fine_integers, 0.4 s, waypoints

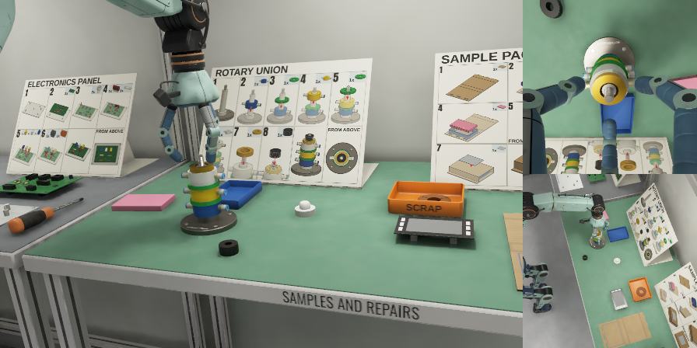R 537 -26 144, 0 0 -100, 54 84 0, 63, tips 0 -40 147, 35 20 147, -34 20 147. Camera -226 -483 352, 88 39 -28, 38 -92 -9
53744,-2609,14430,-8750,-30147,-8,6317,0,-3956,14679,3454,1974,14659,-3418,1962,14674

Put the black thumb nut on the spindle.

51365,-4811,17641,-8203,-30305,-9,4928,0,-3275,14678,2796,1583,14616,-2697,1587,14630
